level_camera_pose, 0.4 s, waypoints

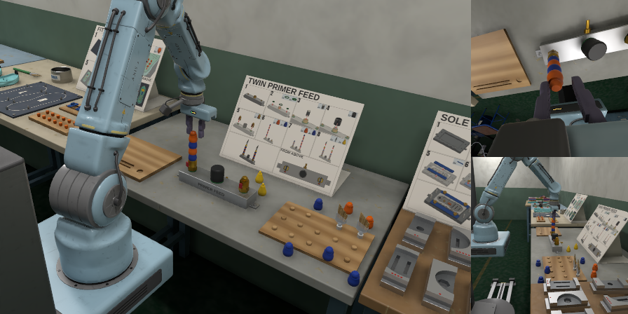R -99 492 1070, 0 100 0, 84 1 -55, 32. Base. Camera 662, 3 47 88, 100 -7 0
R475623518500600500584501445032 B500500500

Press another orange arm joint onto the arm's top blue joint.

R475622518500600500584500445032
